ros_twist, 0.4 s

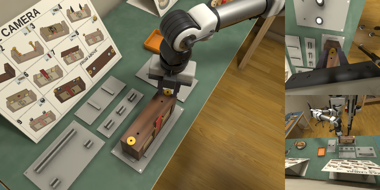R 621 150 101, 0 0 -100, -75 -66 0, 32. Camera 381 416 636, 43 -31 -85, -58 -81 1

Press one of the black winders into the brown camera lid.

twist: {linear: {x: 0.025, y: -0.017, z: 0.053}, angular: {x: 0.00, y: 0.00, z: -0.05}}
gripper: {position: 0.037}
